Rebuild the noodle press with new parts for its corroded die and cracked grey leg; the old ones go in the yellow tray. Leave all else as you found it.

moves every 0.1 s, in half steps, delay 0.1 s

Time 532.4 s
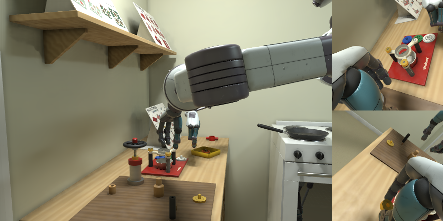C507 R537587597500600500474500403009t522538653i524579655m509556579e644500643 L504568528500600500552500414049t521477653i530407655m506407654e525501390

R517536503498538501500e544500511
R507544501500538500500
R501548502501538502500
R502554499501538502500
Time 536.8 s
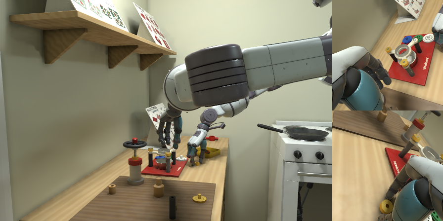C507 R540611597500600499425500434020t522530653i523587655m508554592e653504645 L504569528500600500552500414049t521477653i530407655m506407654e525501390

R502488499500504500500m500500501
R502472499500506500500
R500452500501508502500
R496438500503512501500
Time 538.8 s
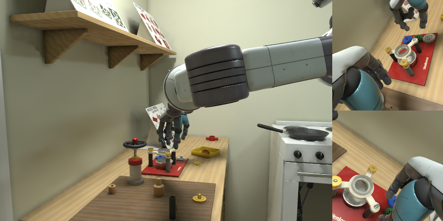C507 R511575592500600500405500531022t521528653i523588655m508554593e635495641 L504568528500600500552500414049t521477653i530407655m506407654e525501390

R458502488500538500500
R459506490502538499500e434508468
R456504489502536499500
R453502488502536499500
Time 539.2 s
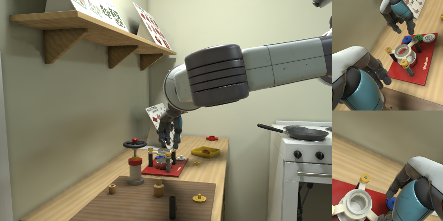C507 R503575590500600499415500553022t521528653i523588655m508554593e625497637 L504568528500600500552500414049t521477653i530407655m506407654e525501390

R455506487502536499500
R455504487503538501500
R458506488502538499500e434508455
R458506488502536499500e433506453
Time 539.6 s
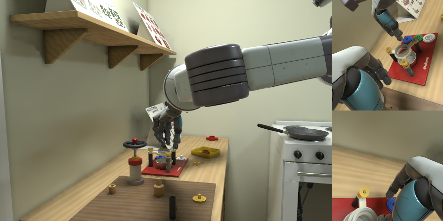C507 R493576587499600500433500574022t521528653i523588655m508554593e612500628 L504569528500600500552500414049t521477653i530407655m506407654e525501391

R454504490502536499500e433508449
R453506488502536499500e435512443
R458506488502536499500e440512443
R466514490502538499500e445516445
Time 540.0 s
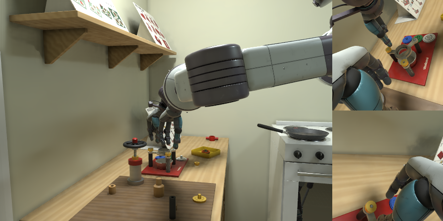C507 R483577585500600500458500591022t521528653i523588655m508554593e595502615 L504568528500600500552500414049t521477653i530407655m506407654e525501391

R479526495502534499500e458522454
R487526497503528501500e471520465
R496522500501520502500e483514475
R502520499500514500500
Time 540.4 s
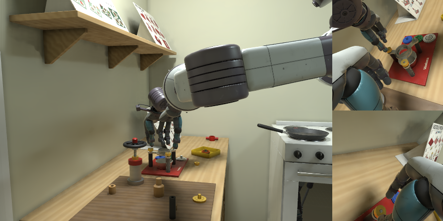C507 R480581584500600500476500597022t521528653i523588655m508554593e589505608 L504568528500600500552500414049t521477653i530407655m506407654e525501390

R502508499500508500500
hold
R500502500
hold
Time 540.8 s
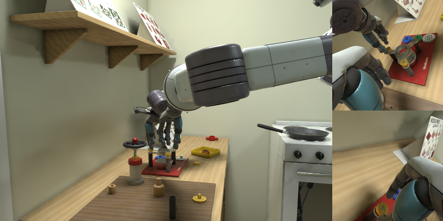C507 R480583584500600500481500598022t521528653i523588655m508554593e588507606 L504569528500600500552500414049t521477653i530407655m506407654e525501391

hold
hold
R499504498
R499508498i500499500
R502514499t500501500
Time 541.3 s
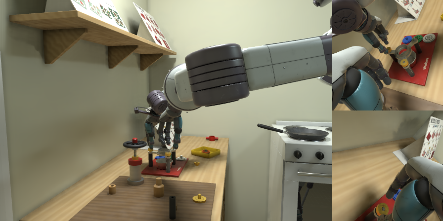C507 R480584584500600500481500598022t521528653i523588655m508554593e588507606 L504568528500600500552500414049t521477653i530407655m506407654e525501390

R503516501
R500516500
R500512500
R500510500
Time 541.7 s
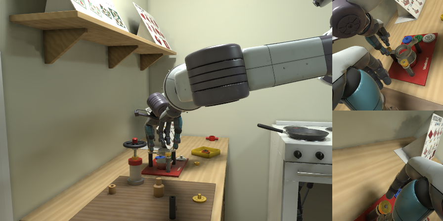C507 R480587584500600500481500598021t522529653i523587655m508554593e588509605 L504569528500600500552500414049t521477653i530407655m506407654e525501390

R499506503
hold
R500500500
hold
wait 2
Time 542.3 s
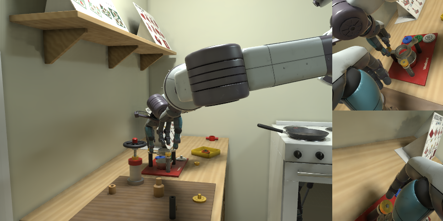C507 R480588584500600500481500598021t522529653i523587655m508554593e588510605 L504569528500600500552500414049t521477653i530407655m506407654e525501390

Ri500499500
Rt500505499i500494499m500500499
Rt500501500i500498500m500500501
Rt500503500i500496500m500500501
R500502500t500503500i500496500
Rt500503500
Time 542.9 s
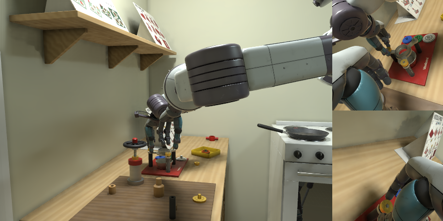C507 R480588584500600500481500598015t522533653i523582655m508554593e588510605 L504569528500600500552500414049t521477653i530407655m506407654e525501390

Rt500503500i501495500
Rt500503500
Rt500503500i500501500
Ri500496499m500500499
Rt501510497i502488496m500500496
Rt501518495i503480494
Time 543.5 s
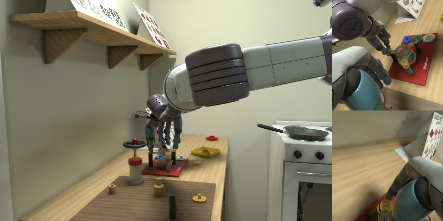C507 R480588584500600500481500598010t522536653i524578655m508555592e588510605 L504569528500600500552500414049t521477653i530407655m506407654e525501390

Rt501519494i503480493m500500496
R500498500500496500500i503480494m500500496
R500498500502478499500m500500496
R500498500500454500500m500500496e528484537
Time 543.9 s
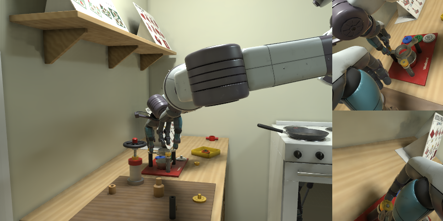C507 R480588584500600501475499597009t522537653i524577655m509555587e589510606 L504569528500600500552500414049t521477653i530407655m506407654e525501390

R500498500500430500500m500500496e547478557
R501500502498414501500e560478566
R501500502498406501500m500500496e565478566
R501500502498404501500e563480558
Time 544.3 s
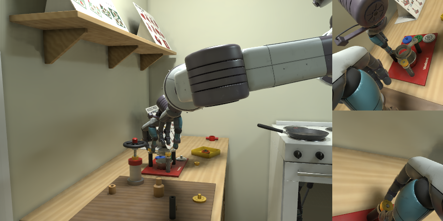C507 R480588584501600502426499567009t521537653i524577655m509555582e599505618 L504568528500600500552500414049t521477653i530407655m506407654e525501390

R503500501497406499500m500501497e556482548
R503502501496410500500e541472535
R503502501496422500500e523468524
R503502501496436502500e514478515
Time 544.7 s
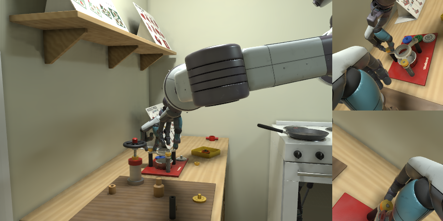C507 R480588584501600502401500515009t522537652i524577655m509556579e606501624 L504569528500600500552500414049t521477653i530407655m506407654e525501390

R503502501497444499500
R502502504497446499500
R502502504497448499500
R502502504497450499500
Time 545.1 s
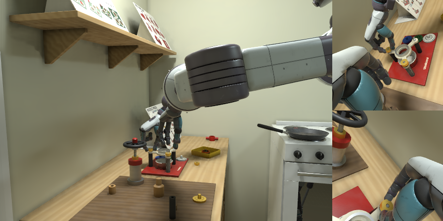C507 R480588584500600501405500469009t522537652i524578655m509556579e607499626 L504569528500600500552500414049t521477653i530407655m506407654e525501390

R502502504497448499500
R502500504499444498500e494564480
R501500502499438498500e485580467
R501500502499432498500e472580454
